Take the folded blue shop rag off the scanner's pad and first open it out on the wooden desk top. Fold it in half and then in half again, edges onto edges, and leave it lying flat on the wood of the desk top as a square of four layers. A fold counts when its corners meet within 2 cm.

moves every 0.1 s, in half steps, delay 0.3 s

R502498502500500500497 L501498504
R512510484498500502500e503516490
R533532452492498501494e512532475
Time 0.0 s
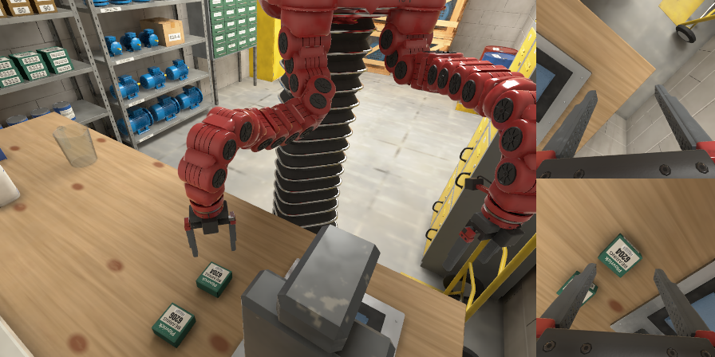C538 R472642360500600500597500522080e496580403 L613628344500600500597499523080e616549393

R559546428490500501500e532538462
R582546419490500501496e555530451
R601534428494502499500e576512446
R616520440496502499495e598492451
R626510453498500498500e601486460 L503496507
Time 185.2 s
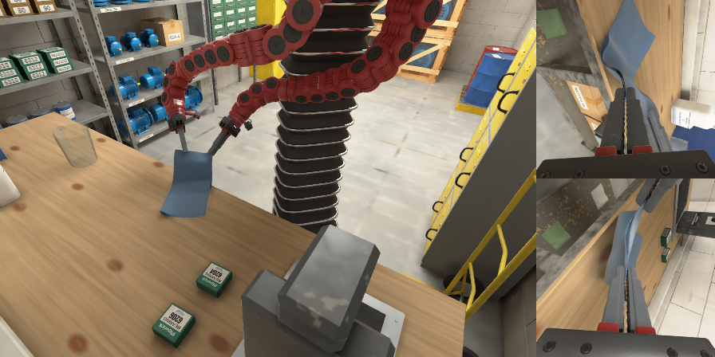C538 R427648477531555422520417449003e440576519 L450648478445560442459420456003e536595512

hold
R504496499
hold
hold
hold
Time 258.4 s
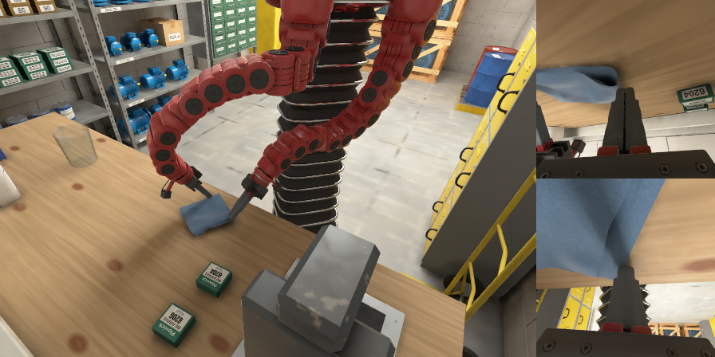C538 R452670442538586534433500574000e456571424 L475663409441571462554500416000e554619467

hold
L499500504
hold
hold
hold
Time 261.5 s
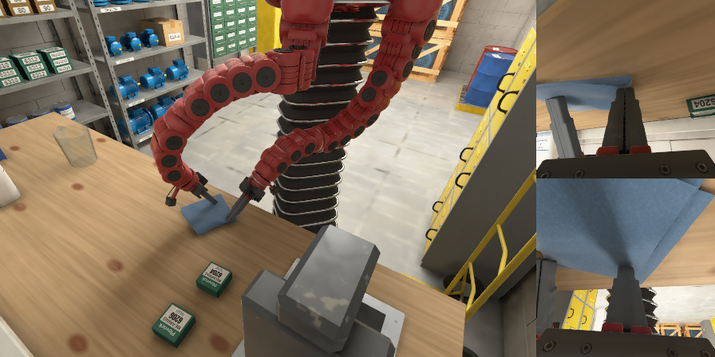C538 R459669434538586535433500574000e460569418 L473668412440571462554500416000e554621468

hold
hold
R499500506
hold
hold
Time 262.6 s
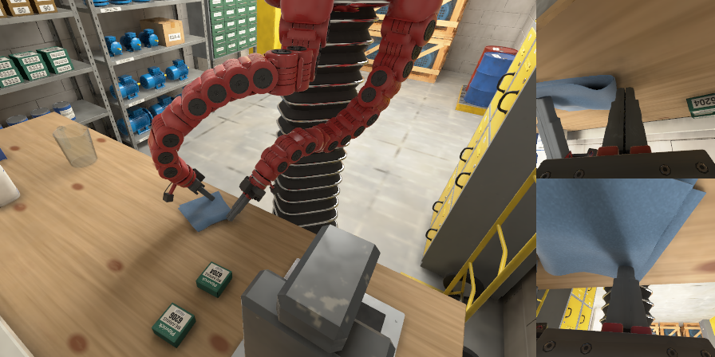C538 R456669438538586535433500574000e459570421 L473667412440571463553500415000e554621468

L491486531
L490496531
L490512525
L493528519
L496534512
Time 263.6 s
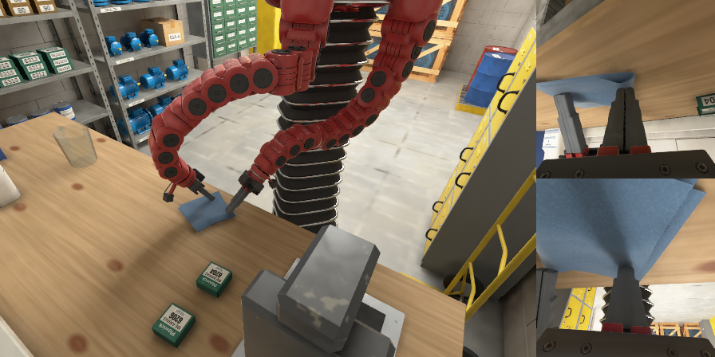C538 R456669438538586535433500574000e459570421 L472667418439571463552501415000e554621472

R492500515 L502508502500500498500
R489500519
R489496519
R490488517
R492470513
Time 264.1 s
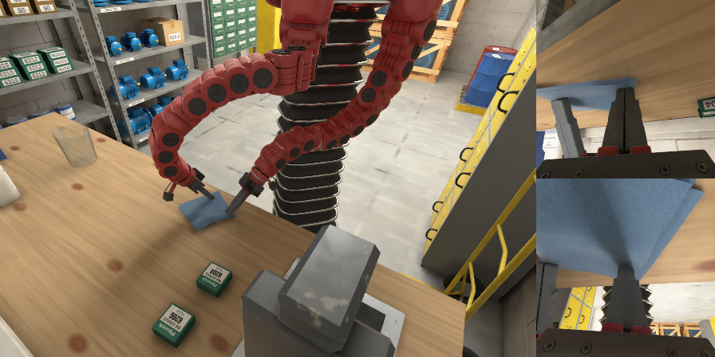C538 R455669439538586535433500574000e458570421 L472668418439570463552501415000e554622472

R493452505
R488444488497498504500
R478444471495496505500e505456491
R463454446493492507500e497464475
R454464429493490509500e491474462
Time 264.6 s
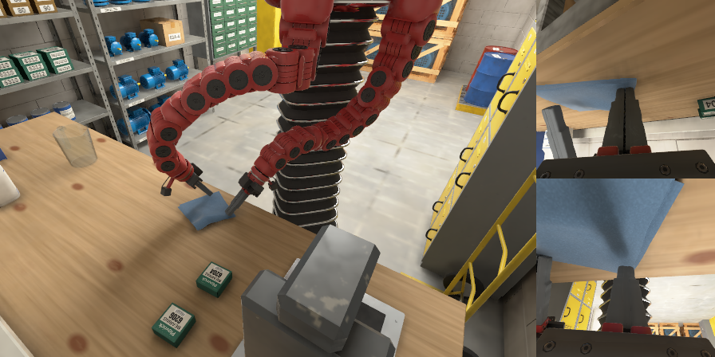C538 R453664441538586534433500574000e459566424 L471668418439570463552501415000e554622472

R451476416493490509500e493490452
R456486411493492509500e505514448
R463496406493492507500e508530447
R468502402493492507500
R475510395493490505500
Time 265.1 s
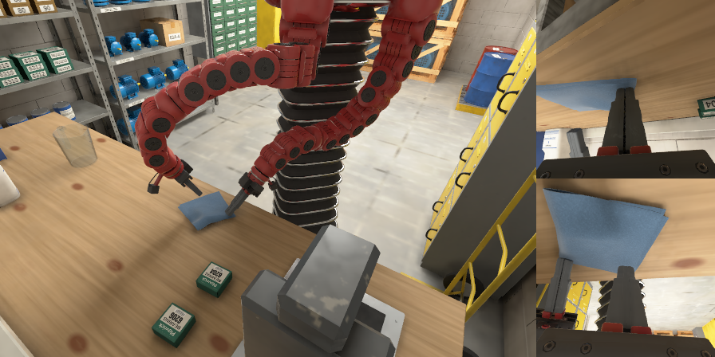C538 R446658430532589532429500571000e458561419 L471668418439570463552501415000e554622472

R478514398495490503500e494558459
R489512422e494552471
R498510455
hold
hold
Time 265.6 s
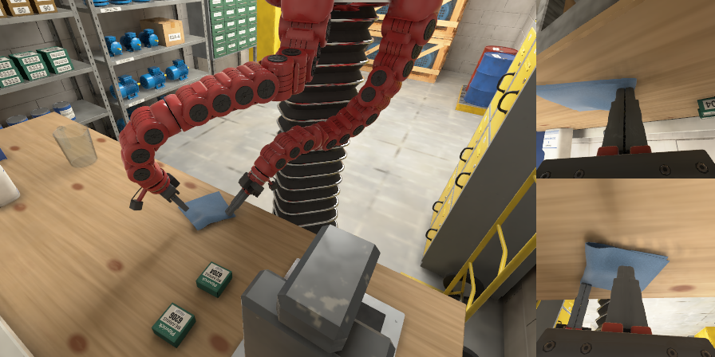C538 R439658411527591531425499567000e459568410 L471668418439570463552501415000e554622472

R502498500498500500500
hold
R500500502
R493508505500496500500e491510505
R486518510500494500500e486528510
R480530515500490498500e478550523
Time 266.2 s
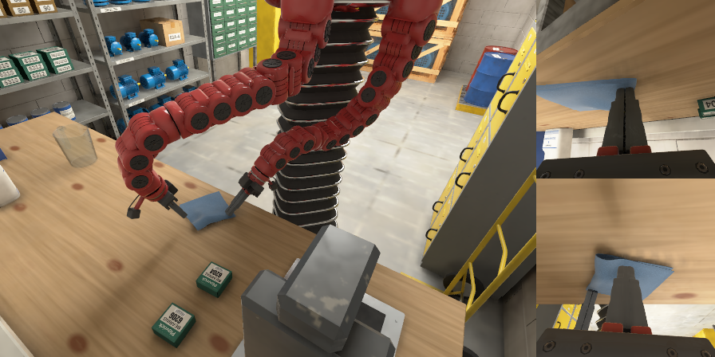C538 R439659407526591531425500566000e459572408 L471668418439570463552501415000e554622472

R479538519500488498500e474562527
R485538518501488496500e469550532
R488530512500490498500e469526532
Re474510525
Re486502516
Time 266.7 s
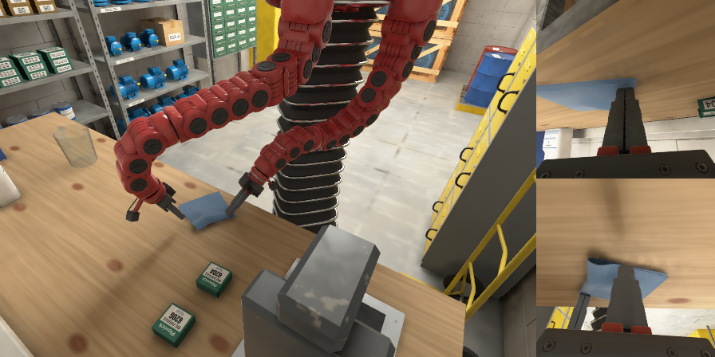C538 R437663409526591533422500562000e456578410 L471668418439570463552501415000e554622472

Re495500509
Re499500506
R502498502e501502504 L504506503
Re501502504
Re504504503
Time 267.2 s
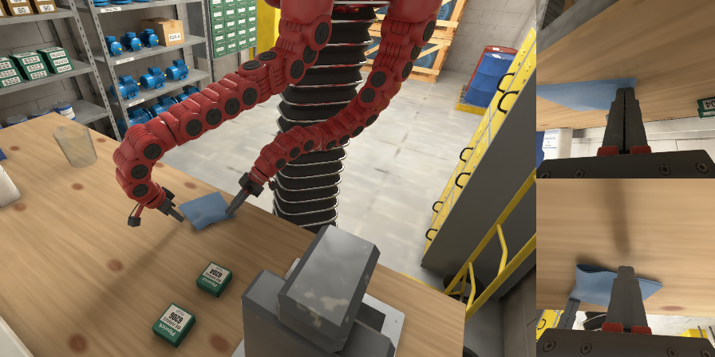C538 R435667410525591534419500559000e452581414 L471668418439570463553501415000e554622472

Re504504503 L502508502
R501496504e503502505
R504494503498500500500e498496502
R507484497e487466504
R511470495498502502500e480434501
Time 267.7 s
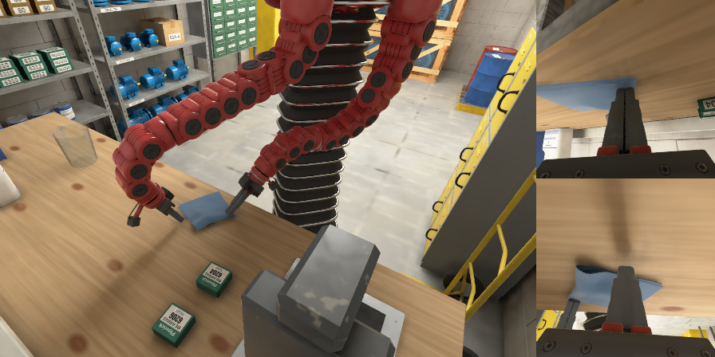C538 R435667410525591534419500559000e451581414 L471668418439570463552501415000e554622472

R515458496e480414497
R527454498497504504500e490400482
R545458498e509404469
R566466501500502500500e526414459
R580478503502502498500e538436459
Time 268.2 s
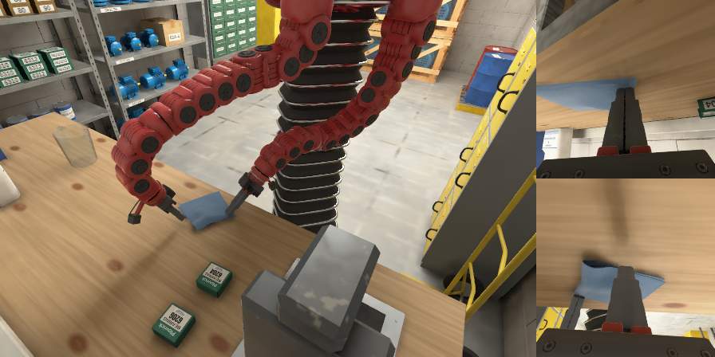C538 R436664409525591533420500559000e449573414 L471668418439570463553501415000e554622472

R584486506505500497500e544456462 L504506503e496502497
R585498510505500497500e549482469 Le499504496
R587516516507500495500e552512477
R578538517507500495500e555538482 L502506502
R558552518e548556487
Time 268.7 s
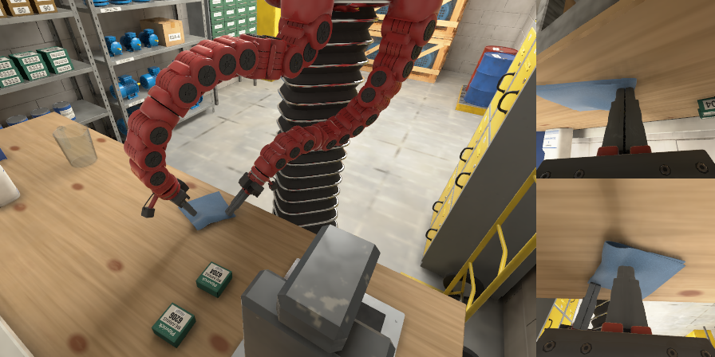C538 R448659409525591533420500561000e453557408 L471668418439570463552501415000e554622472

R534552515e540562492
R515544510e529554494
R503530505500498500500e521540495
hold
R500496502
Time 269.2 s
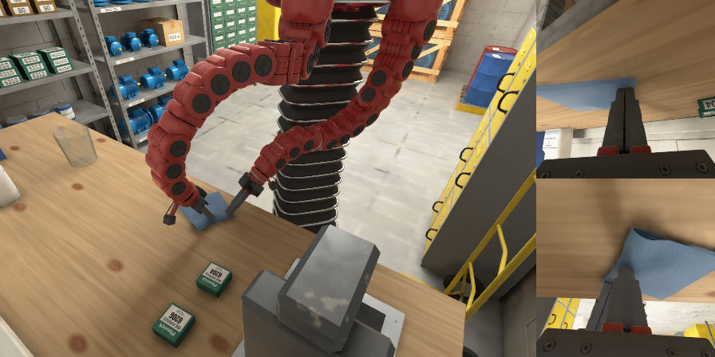C538 R460667412528589536421500561000e461562404 L471668418439570463552501415000e554622472

R496468499498500502500e510478503
R492452497e511464506
R485450490495500503500e516470504
R474462486e518494499
R459476478497500504500e513520492
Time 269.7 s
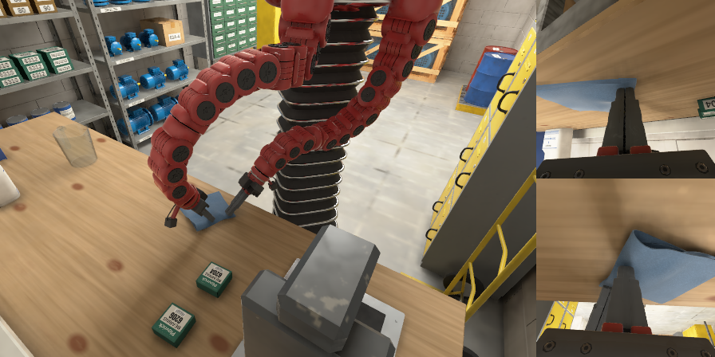C538 R460667412527589536420500560000e464566404 L471668418439570463552501415000e554622472

R457492478
R464512481
R481528489
R491538493
R500540500
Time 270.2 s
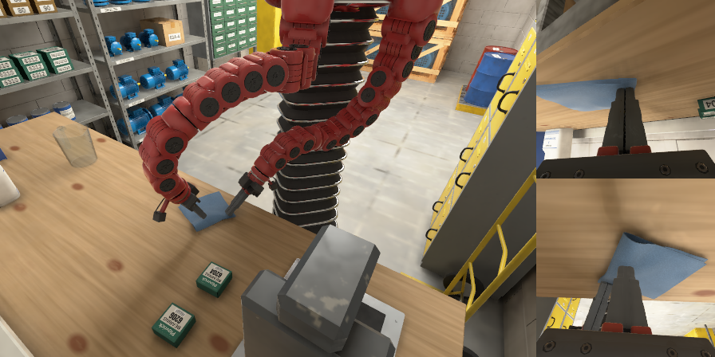C538 R453662409526591534420500561000e466563404 L471668418439570463552501415000e554622472

R500532498
R500524502498500500500
R502514502
hold
hold
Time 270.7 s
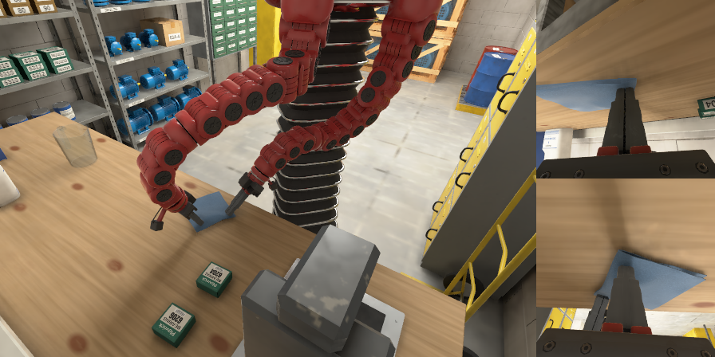C538 R452668407526590534420500560000e466573404 L471668418439570463552501415000e554622472

hold
L502488500
L501470504501498496500
L493460517
L481460536
L463470563
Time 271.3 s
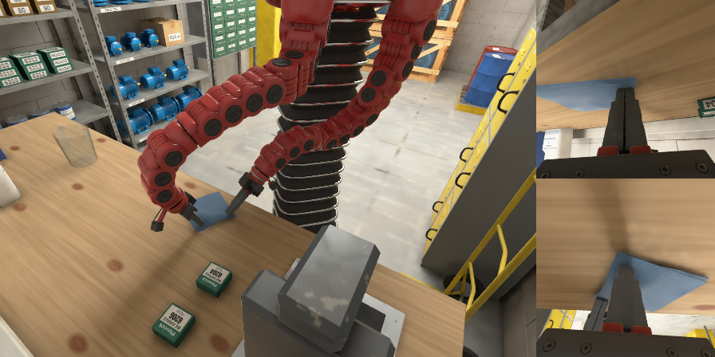C538 R451669407526591534420500560000e466574404 L472667418440571463552501415000e554622472

L447480587
L439494604
L438508606
L451524588
L467532562
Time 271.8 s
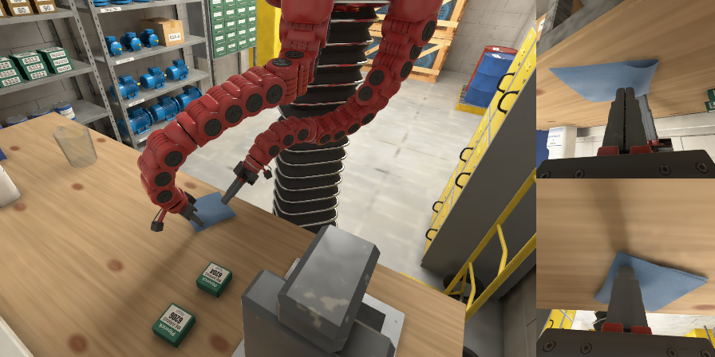C538 R451669407526591534420500560000e466574404 L466662427441571463553500415000e550619477

L483530534
L493526517
L499518510
L499508506
L501502508
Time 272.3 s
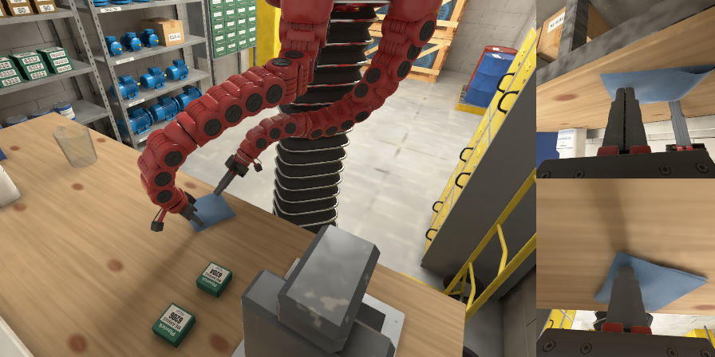C538 R451669407526591534420500560000e466574404 L458667441441571463553500415000e545618486

L503500510
L504498513
L504498513
hold
L503500508
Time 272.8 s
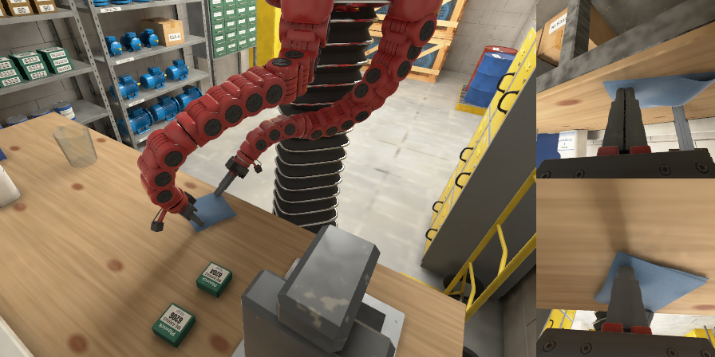C538 R451669407526591534420500560000e466574404 L458669442441571463553500415000e545619486

hold
hold
hold
hold
hold
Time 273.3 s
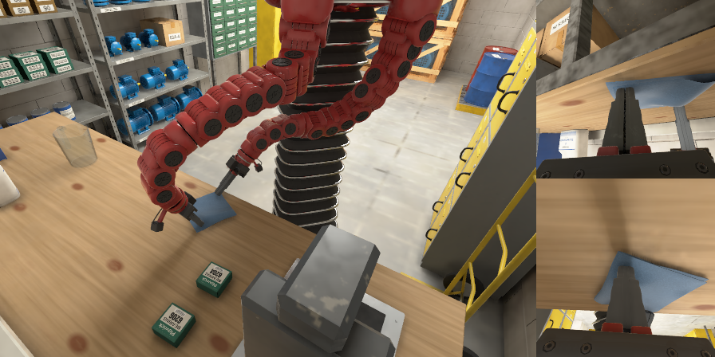C538 R451669407526591534420500560000e466574404 L459669444441571463553500415000e546619488

hold
L500500502
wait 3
L502502502
hold
L501502504
L503502507
L503502508
L505502511
L504502513
L504502513
L505502511
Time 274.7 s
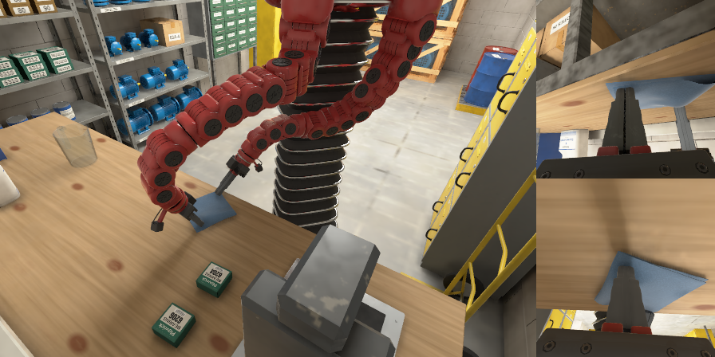C538 R451669407526591534420500560000e466574404 L459669444441571463553500415000e546620488

hold
hold
hold
hold
R500482502
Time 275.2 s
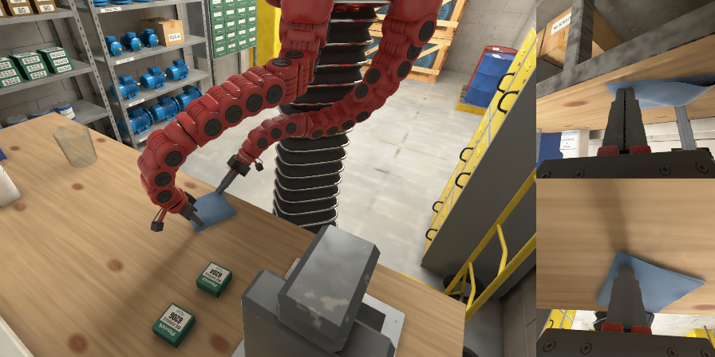C538 R451669407526591534420500560000e466574404 L459669445441571462553500415000e547620490

R497464504500502502500
R490454515500506502500
R479454533500512500500
R458464565502516498500
R438472592502522498500e441498562
R427486613505524497500e430516577 Le501500496
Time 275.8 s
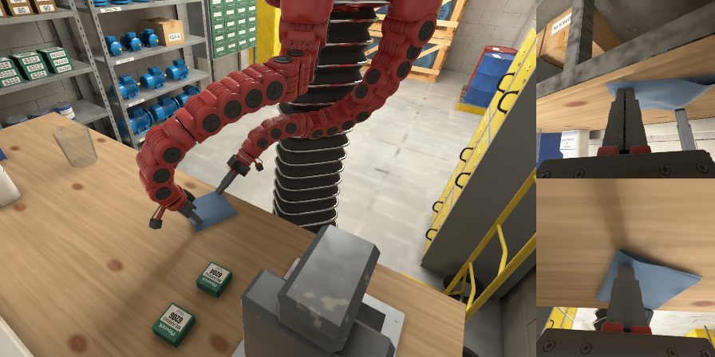C538 R451666407525591533421500561000e466570404 L459669445441571463553500415000e547620490

R428496623505528495500
R436506620505528495500
R446510609505526497500
R461518585502522498500
R475522561502516498500
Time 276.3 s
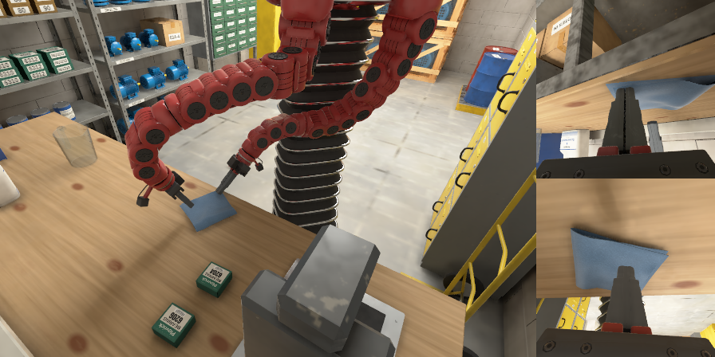C538 R441661423531590531430500571000e456569415 L459669445441571462553500415000e547620489

R487520536
R495512518500506500500
hold
hold
hold
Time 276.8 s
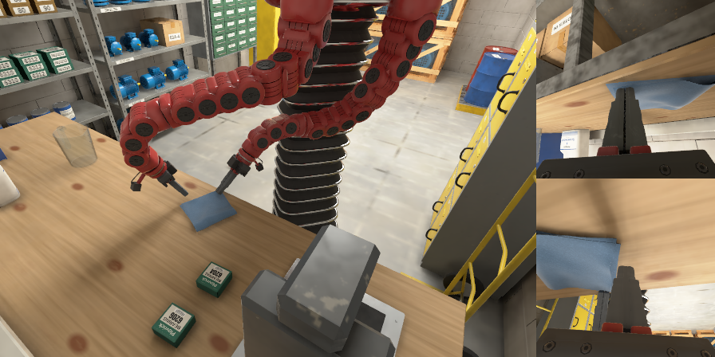C538 R433665438537588528440500580000e448577428 L460669446441571462553500415000e547620489

R504504499
R507510493
R509516491
R509518491
R507518495
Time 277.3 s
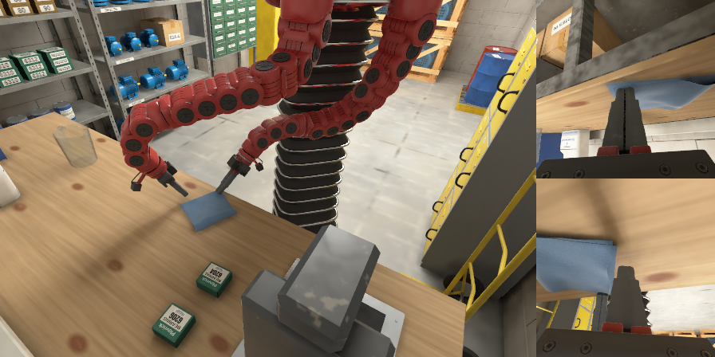C538 R433666439538589527441500581000e448577428 L460669445441571462553500415000e547620489

R505516497
R502512500
R502508502
L503502505
L505502507
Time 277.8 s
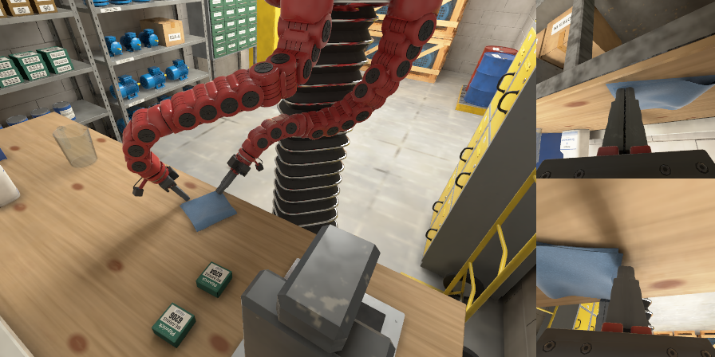C538 R434669437538589527441500581000e448580428 L460669445441571462553500415000e547620489

L507502509
L509502509
L508502511
L510502512
L508502511
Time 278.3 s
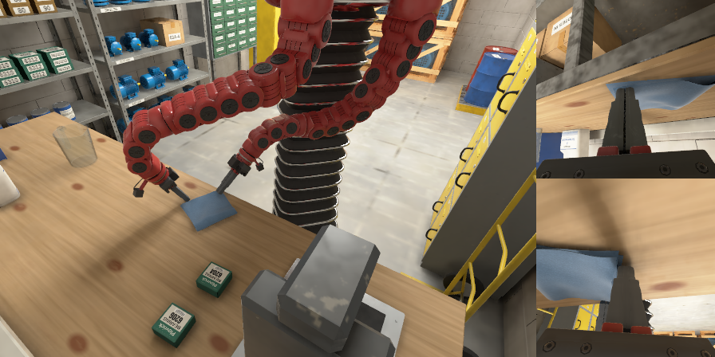C538 R434670437538589527441500581000e448581428 L460669446440571462553500415000e547620490

L509502509
hold
hold
hold
hold
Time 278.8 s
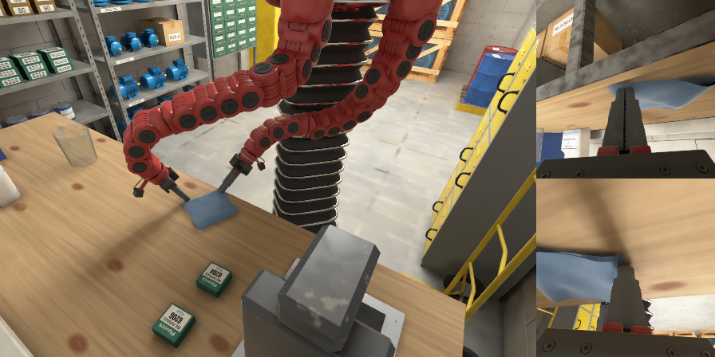C538 R434670437538589527441500581000e448581428 L461669447440571462553500415000e549621491

R499478504502498500500 L501486504
R499458506 L503468505500500498508
R507448497502494500500 L512450504
R522448485500492502500e521442467 L524434503500502500525
R552460461500486502500e542438449 L546430505e508488511
R578472438498482502500 L562426503500502500522e535492523
R591496430498478500500 L572434502e537496522
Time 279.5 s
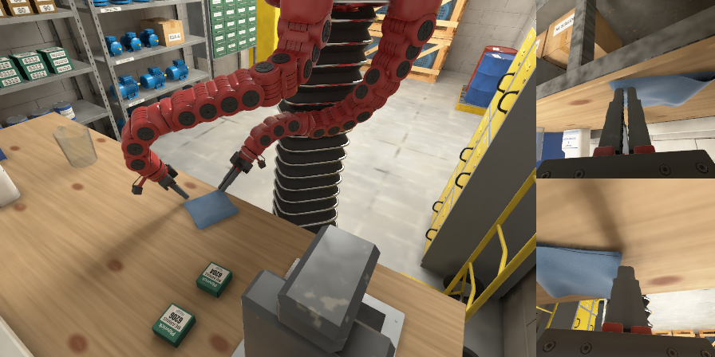C538 R433666437537588528441500580000e449578427 L462666448441571463553500415006e549620492

R586516434498478500500 L571438500500500500521e534494517
R569532453500482500500 L565440495500498498500e527490508
R543538468500488500500 L561448495501498496524
R526536486 L555452494501498494500
R513532494 L552456491501500494500
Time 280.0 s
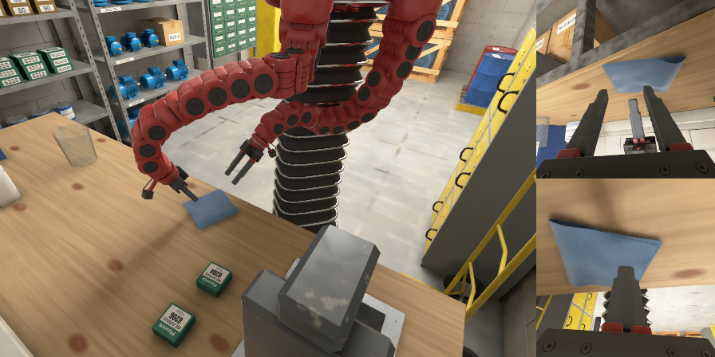C538 R446662427533589531432500573000e458568417 L472653448440571464552501414056e555619496

R506520499 L537468493
R504510499
R499502494498500502500
R492502487
R485502476497500504500
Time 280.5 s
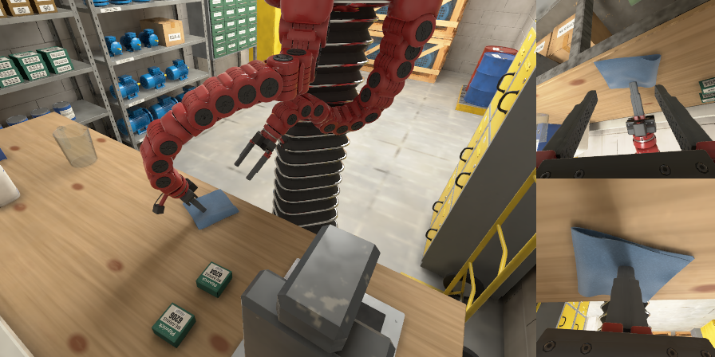C538 R451669423532589533428499570000e462572412 L483645446441573464552500415080e559617496

R478502469495500503500 L502498500
R477502462
R475502460495500503500
R481502467
R484502473495500503500
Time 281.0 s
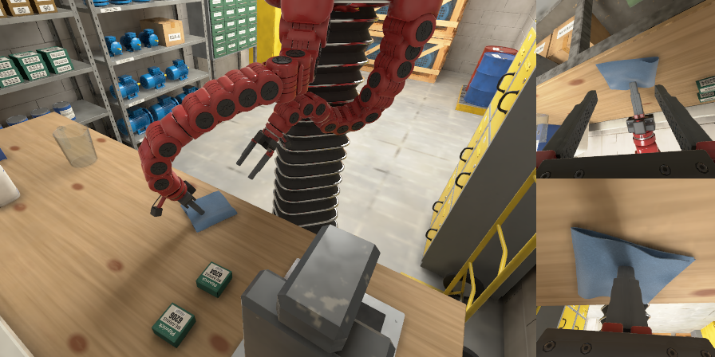C538 R449669420531589533428499570000e462574411 L484644446442573464552500415080e559617496

hold
hold
R498502498
hold
hold
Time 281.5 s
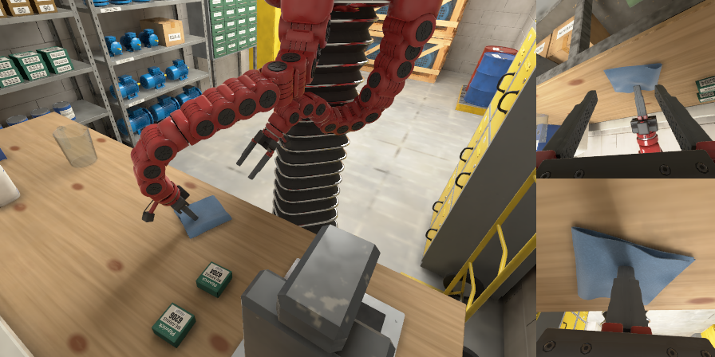C538 R446669414530590531428499570000e461577410 L484644446442573464552500415080e559617496

R498478500
R496456501500500502508
R489436505498500502500
R478428511498500502526
R451428519495504503500
R426434526493506505526
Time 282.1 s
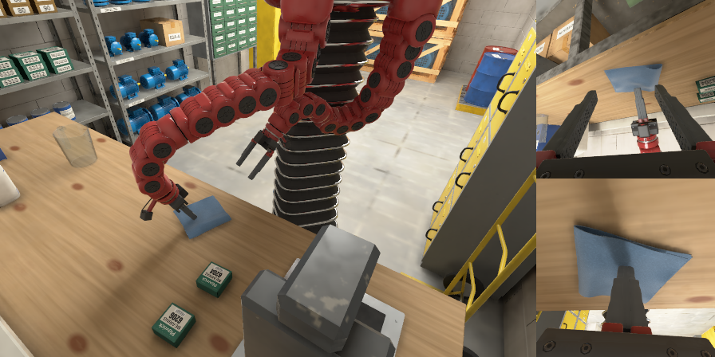C538 R445666413529591531428499570000e461576410 L484644445442573464552500415080e559617495

R409444529493508507500e446484539
R409452527493508507521e438482538
R412460524493508507500e434482539
R416464520493508507523e430476538 L502496502
R417470518493510509500e433486541
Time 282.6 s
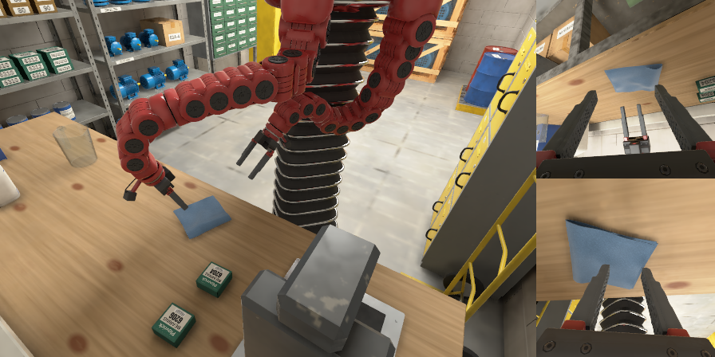C538 R434654416527593526430500572050e457567413 L484644446442573464552500415080e559617496

R421474515493510509500e439500544
R442482510e455506534
hold
R491496505
hold
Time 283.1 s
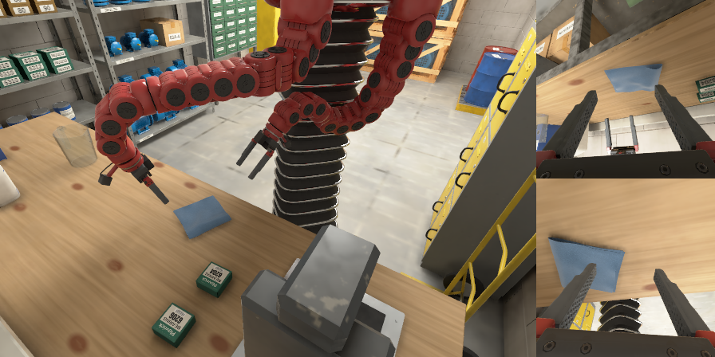C538 R418648419524595521434500576080e445564421 L484644446442573464552500415080e559617496

hold
L502498502
hold
hold
hold
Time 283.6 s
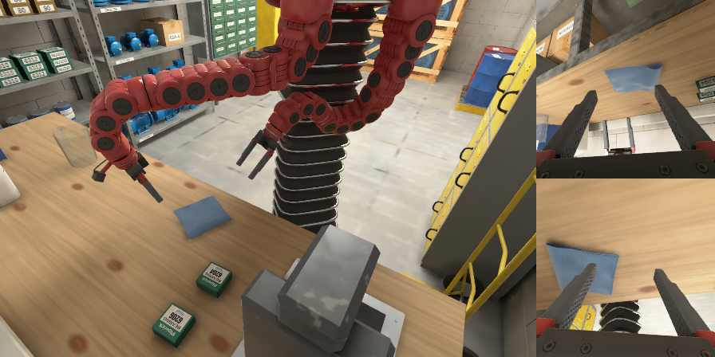C538 R415648419523595520435500576080e442564423 L484644446442573464552500415080e559617496

hold
hold
hold
hold
hold
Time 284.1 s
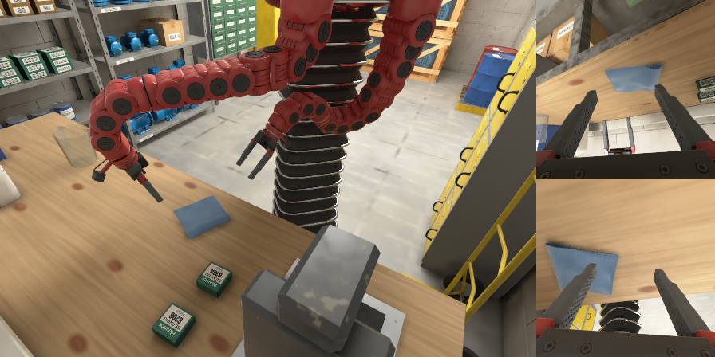C538 R415648420523595520435500576080e442564423 L484644446442573464552500415080e559617496

hold
hold
hold
hold
hold
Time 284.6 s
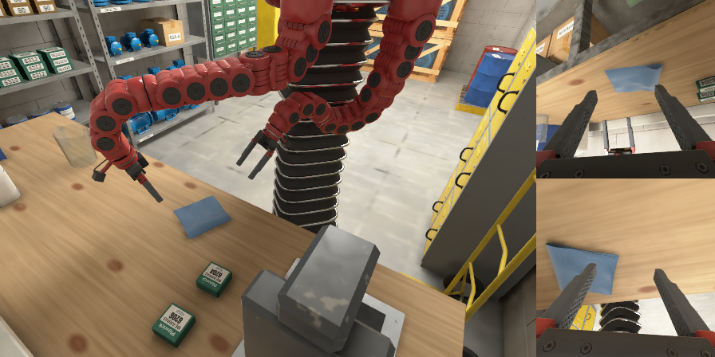C538 R415648420523595520435500576080e442564423 L484644446442573464552500415080e559617496

done
